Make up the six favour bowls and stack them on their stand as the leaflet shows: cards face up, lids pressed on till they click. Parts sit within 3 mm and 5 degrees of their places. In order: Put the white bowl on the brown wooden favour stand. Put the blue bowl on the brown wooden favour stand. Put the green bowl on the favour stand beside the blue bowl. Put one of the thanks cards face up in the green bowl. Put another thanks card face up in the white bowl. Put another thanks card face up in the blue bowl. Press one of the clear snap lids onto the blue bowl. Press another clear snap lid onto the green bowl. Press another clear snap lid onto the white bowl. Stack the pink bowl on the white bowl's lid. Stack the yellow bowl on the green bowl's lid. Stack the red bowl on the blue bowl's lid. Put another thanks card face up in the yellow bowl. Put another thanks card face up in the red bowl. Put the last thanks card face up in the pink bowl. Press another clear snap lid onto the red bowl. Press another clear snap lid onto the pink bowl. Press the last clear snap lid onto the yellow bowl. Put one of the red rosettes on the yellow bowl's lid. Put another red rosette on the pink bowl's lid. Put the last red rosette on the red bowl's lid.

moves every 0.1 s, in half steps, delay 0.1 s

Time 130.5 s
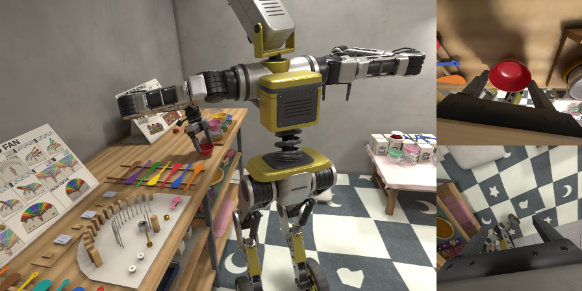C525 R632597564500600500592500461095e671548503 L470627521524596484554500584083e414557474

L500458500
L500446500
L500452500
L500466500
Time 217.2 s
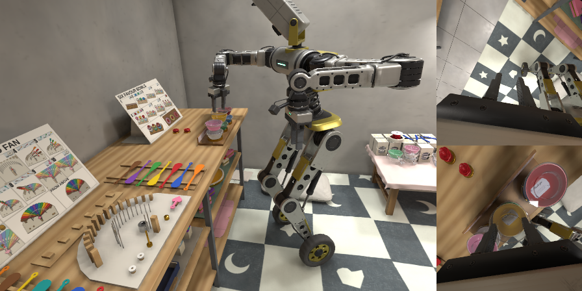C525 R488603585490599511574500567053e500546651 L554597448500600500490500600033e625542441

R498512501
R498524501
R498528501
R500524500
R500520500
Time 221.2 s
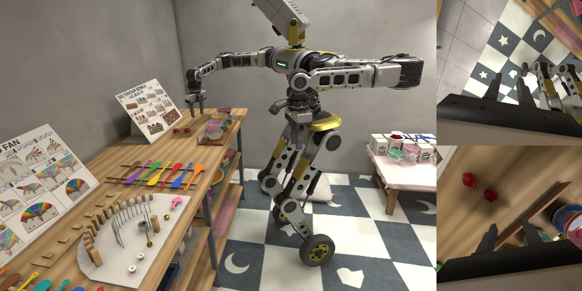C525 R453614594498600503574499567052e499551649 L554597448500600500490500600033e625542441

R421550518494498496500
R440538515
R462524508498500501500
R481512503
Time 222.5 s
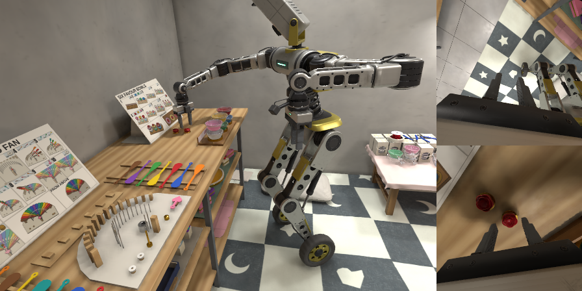C525 R439630598500600500574500567052e497559639 L554597448500600500490500600033e625542441

R500528500
R500512500
hold
hold
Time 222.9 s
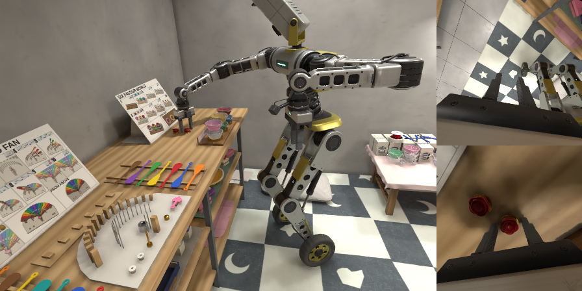C525 R439634598500600500574500567052e497561638 L554597448500600500490500600033e625542441

R500500500500500500492
hold
R500500500500500500488
hold
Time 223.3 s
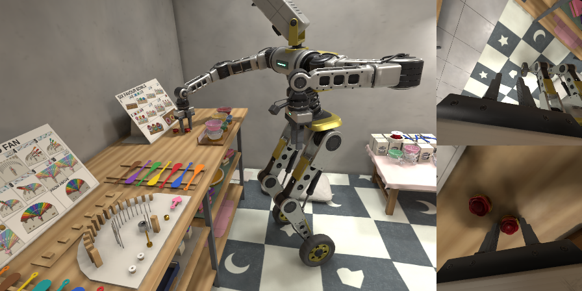C525 R439634598500600500574500567037e497561638 L554597448500600500490500600033e625542441

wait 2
R500498500500500500492
R500486500
R500472500
R500464500
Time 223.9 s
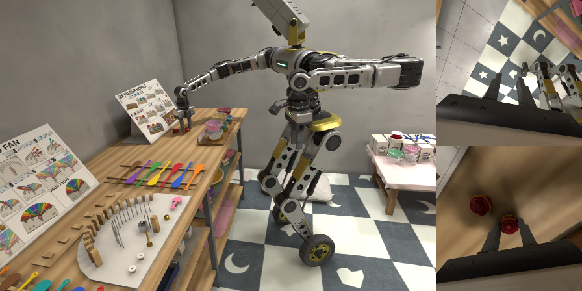C525 R439631598500600500574500567037e497560639 L554597448500600500490500600033e625542441

R500466500
R500478500
hold
hold
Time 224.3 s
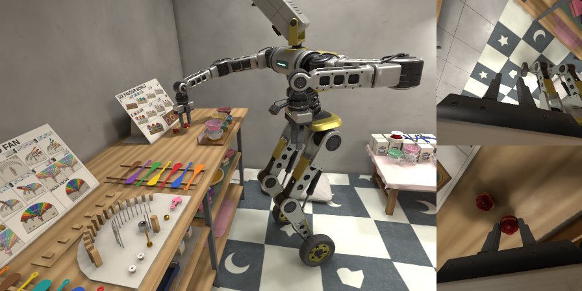C525 R439626598500600500574500567037e497558640 L554597448500600500490500600033e625542441

hold
R510492497
R524482494500498500500
R542464490500494500500
R560450485500492500500e510468537
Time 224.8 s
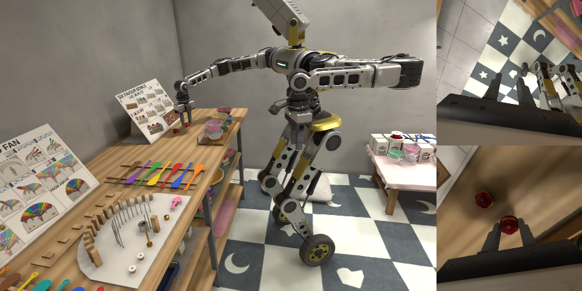C525 R443624597499600500573500568037e498556644 L554597448500600500490500600033e625542441

R570440482500492500500
R576440481499490498500
R578440480501490497500
R579442479501490497500
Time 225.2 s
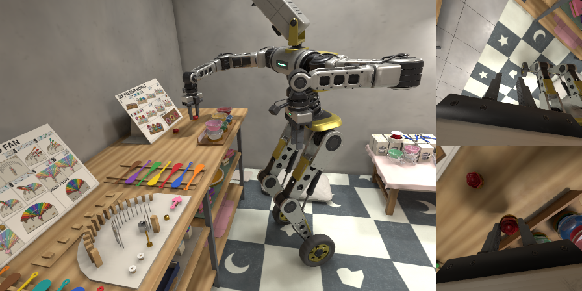C525 R457611593499600500568501573037e501549652 L554597448500600500490500600033e625542441

R586452478499490498500
R589464477499488498500
R589476477499488498500
R585486477499490498500
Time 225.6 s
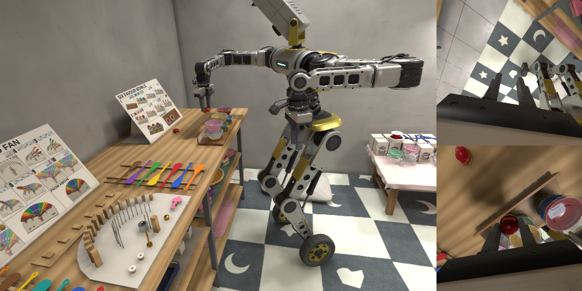C525 R475602588499600500562501578037e503546655 L554597448500600500490500600033e625542441

R566494484502492499500
R542498490
R520500494
hold
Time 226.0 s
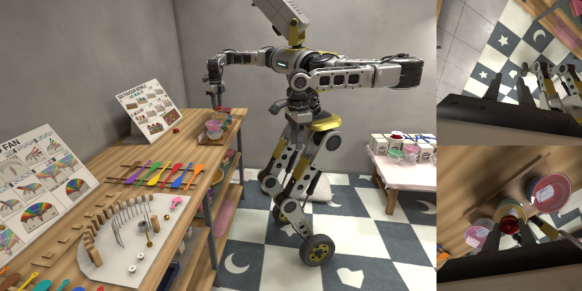C525 R488601585500600500558500581037e503546655 L554597448500600500490500600033e625542441

hold
hold
hold
R500510500
R500520500498504501500
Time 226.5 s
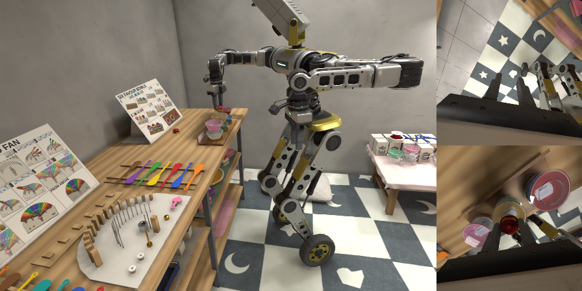C525 R488601585500600500558500581037e503546655 L554597448500600500490500600033e625542441

R502526499
R502526499
R500516500
R500506500500500500514
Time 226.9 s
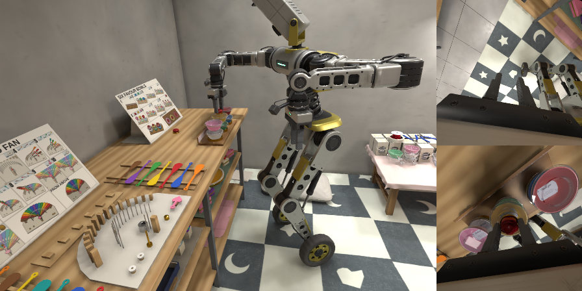C525 R488606585500600500560501580037e503549655 L554597448500600500490500600033e625542441

R500500500500500500509
hold
hold
hold
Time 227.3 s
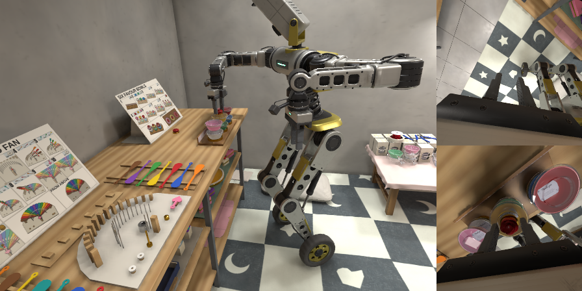C525 R488606585500600500560501580046e503549655 L554597448500600500490500600033e625542441

hold
R500484500
R498466501
R492458511
R482462527e514480522
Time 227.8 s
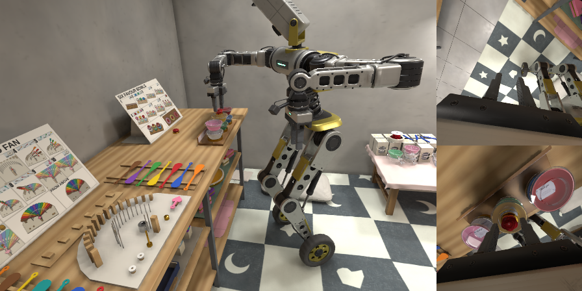C525 R487601585500600500560501580046e503546656 L554597448500600500490500600033e625542441

R468486552e525486535
R455510575500500500506
R446526588
R444532592502500499500
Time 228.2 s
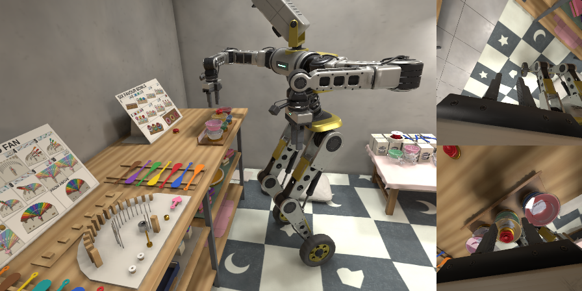C525 R479601600499600499560501580052e510546665 L554597448500600500490500600033e625544441

R445540589
R446544586
R447548586500502500500
R449550585e516510514
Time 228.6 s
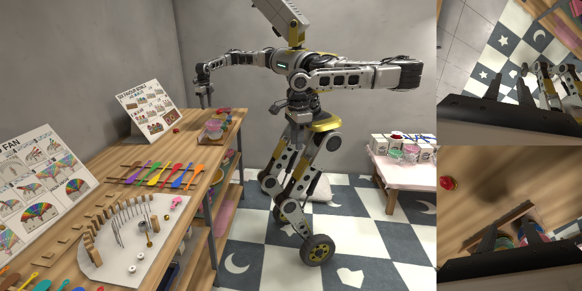C525 R468610619501600500560500580052e516550671 L554597448500600500490500600033e625544441

R450550582e512508510
R452548577e507510505
R463538559e500510500
R476524537
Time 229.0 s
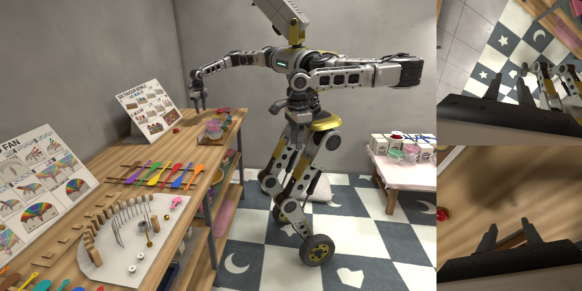C525 R458620635501600500561500580052e518551673 L554597448500600500490500600033e625542441

R489510517
hold
hold
hold
hold
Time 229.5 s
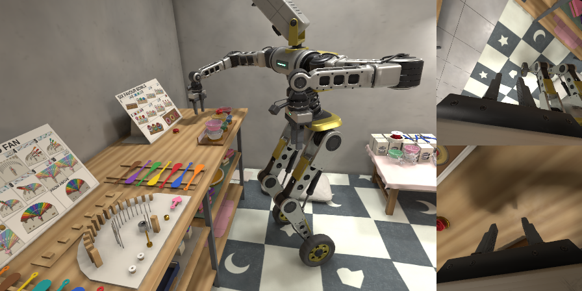C525 R457621637500600500561500580052e518552673 L554597448500600500490500600033e625542441

B500500499
B498500493
B494500481
R501500502 B490500467
R502500504 B487501454
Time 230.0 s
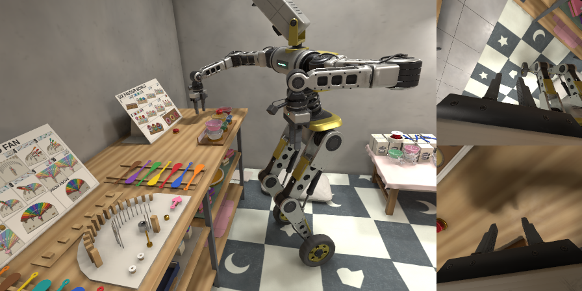C525 R461621642500600500563500577052e525552677 L551597450500600500494500600033e621542440

L498500501 B484501444
R503500501 B481501435
B479501429
R501500502500502500500 B478501425
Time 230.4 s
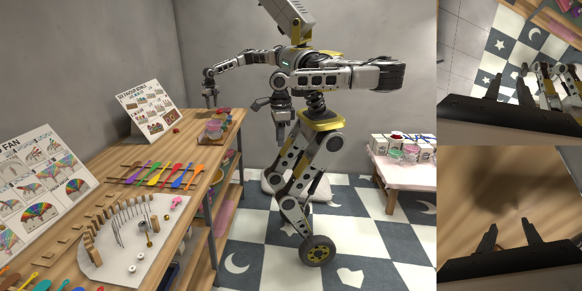C525 R484621665500600500576500565052e555552689 L538597460501600500511500599033e605542438

L498500501 B478502423
B479502425
L500500500 B480502429
B482501436
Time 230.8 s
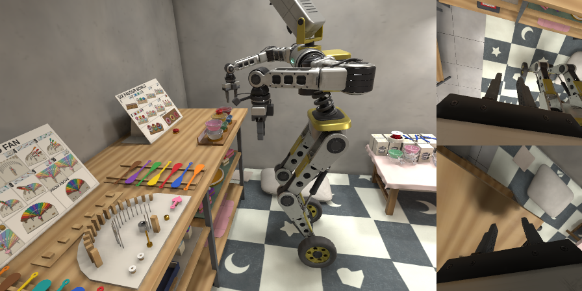C525 R518621688500600500589500546052e592552695 L525597476501600500533500594033e585542440

B484501445
B488500457
R498500499 L501500498 B491500469
B495500482
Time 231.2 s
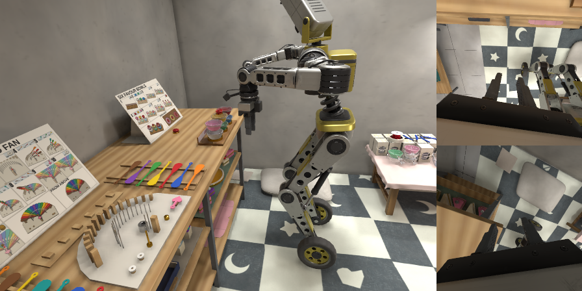C525 R543621699500600500595500532052e615552695 L519597488500600500547500588033e574542443

R498500499 B501500495
R496500498 L499500497 B513500504
B528500510
B542501513
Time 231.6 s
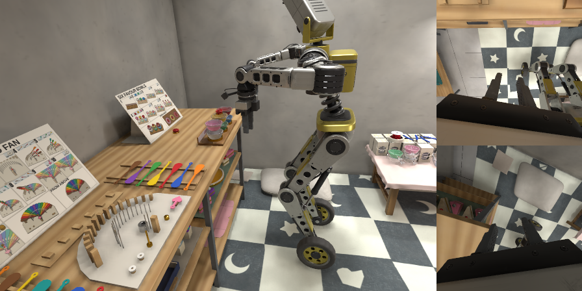C525 R542621700500600500595500531052e610552696 L516597490500600500548500588033e570542445

R497502501 L497502501 B552501516
B559501517
R500500500500498500500 B560501518
B557501517
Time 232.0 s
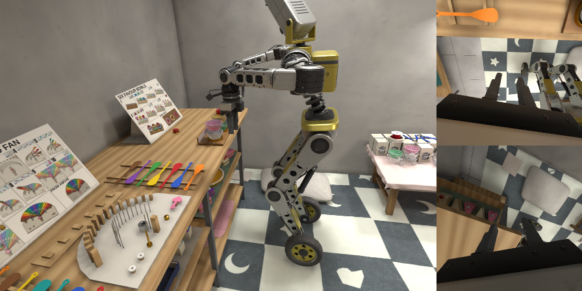C525 R514621704500600500593500536052e581552704 L498597492500600500544500590033e553542450

B549500516
B538500512
B524500508
hold
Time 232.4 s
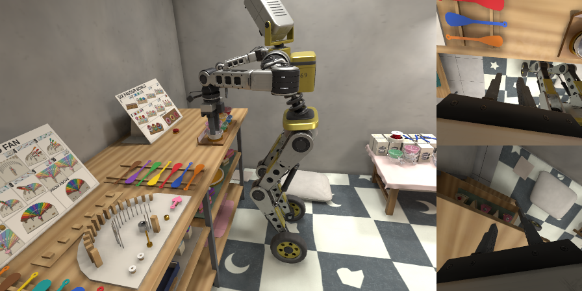C525 R490621706500600500592500540052e559552708 L482597494501600500540500592033e542542454

B500500507
B498500516
B499500528
R497500498 B500500539
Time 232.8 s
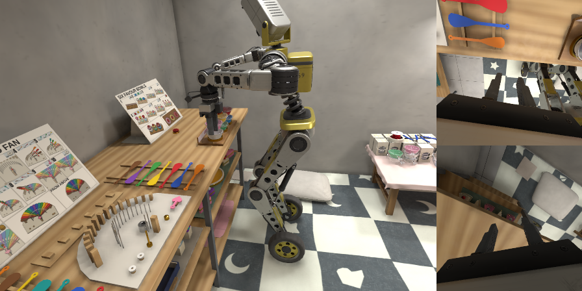C525 R485621704500600500590500543052e554552707 L485597491500600500537500593033e547542452

R497500498 L501500498 B500500549
B500500557
B500500564
B499500571
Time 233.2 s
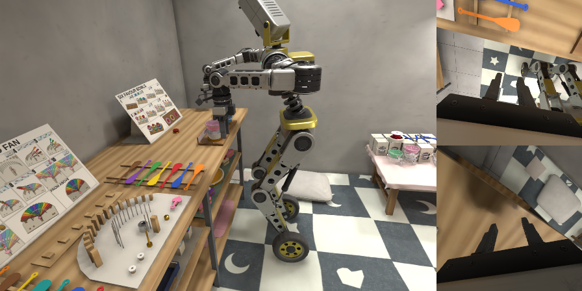C525 R467621689500600500583500556052e533552702 L499597479500600500522500597033e569542450

L501500499 B499500576
B499500579
R499500498 B499500581
R499500498 B499500581
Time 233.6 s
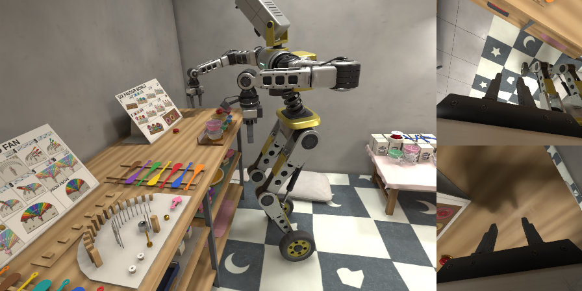C525 R445621662500600500568500573052e506552690 L524597464500600500500500600033e599542452

B499500579
B498500575
B498500571
B499500565
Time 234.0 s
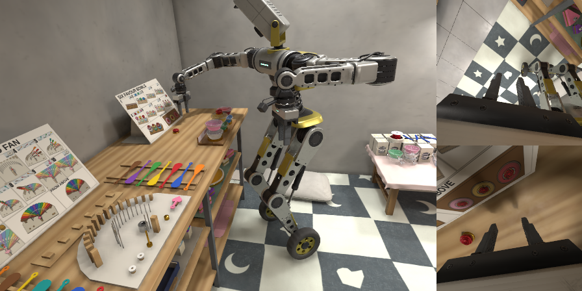C525 R430621630500600500549500587052e483552672 L552597456500600500477500597033e627542461

R501500502 B500500557
L498500501 B499500547
B499500538
R500500502 B499500528
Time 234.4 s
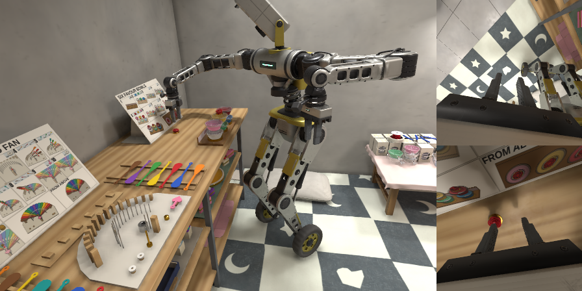C525 R424621607500600500535500594052e471552658 L572597454500600500462500592033e644542471

L498500500 B500500517
R501500504 L496500501
R500500502
hold
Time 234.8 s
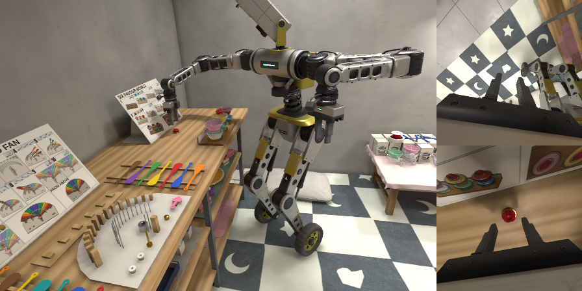C525 R423621601500600500531500595052e469552655 L577597455500600500458500591033e647542472

hold
R499504496
R499508494
hold
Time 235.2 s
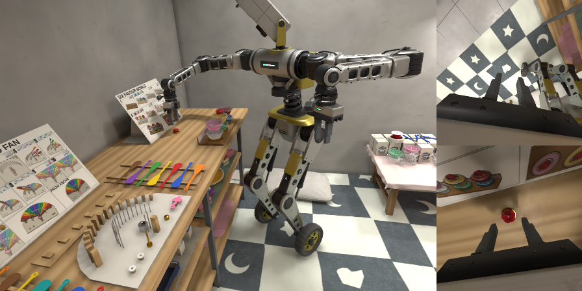C525 R423622600500600500531500595052e468552654 L577597455500600500458500591033e647542472

hold
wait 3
R498510502
R498524502
R498542500
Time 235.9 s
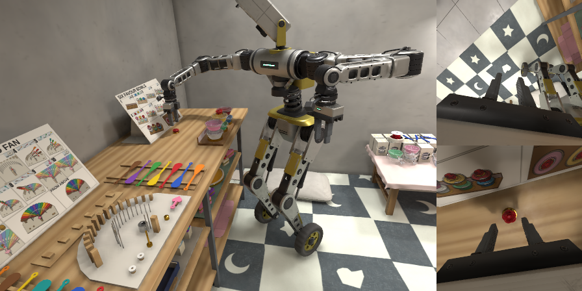C525 R423624600500600500531500595052e468553654 L577597455500600500458500591033e647542472

R500552500
R500544500
R500528500
R500512500
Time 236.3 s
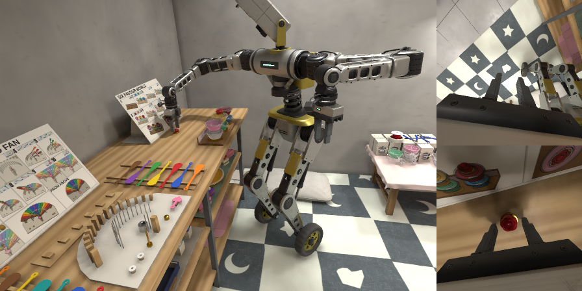C525 R423633600500600500531500595052e468556652 L577597455500600500458500591033e647542472

hold
hold
R500500500500500500492
hold
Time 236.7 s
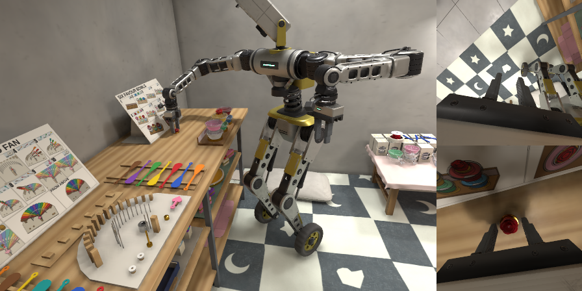C525 R423634600500600500531500595050e468556652 L577597455500600500458500591033e647542472

hold
hold
R500500500500500500488
hold
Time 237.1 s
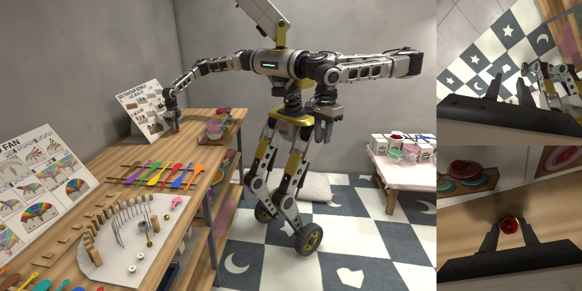C525 R423634600500600500531500595037e468556652 L577597455500600500458500591033e647542472

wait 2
R500498500500500500493
R500486500
R500472500
R500464500
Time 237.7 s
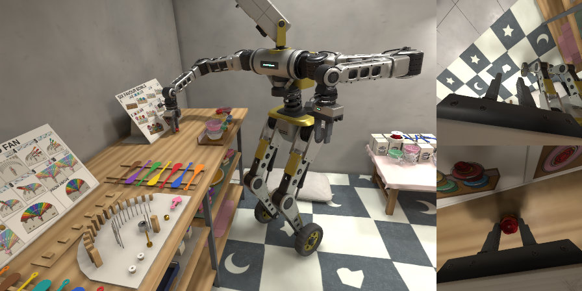C525 R423631600500600500531500595037e468555653 L577597455500600500458500591033e647542472

R500466500
R500478500
hold
hold
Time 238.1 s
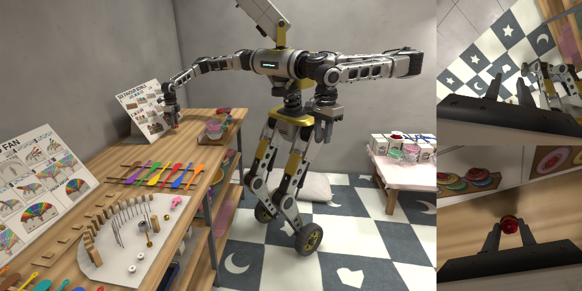C525 R423626600500600500531500595037e468554654 L577597455500600500458500591033e647542472

hold
R511494492
R526486480
R548472465
R566460452
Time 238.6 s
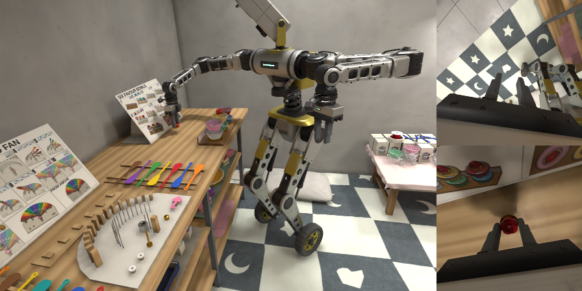C525 R426624598500600500531500595037e468553654 L577597455500600500458500591033e647542472

R577454445
R581454442500502500500
R581454442e489486481
R581454444e486482474
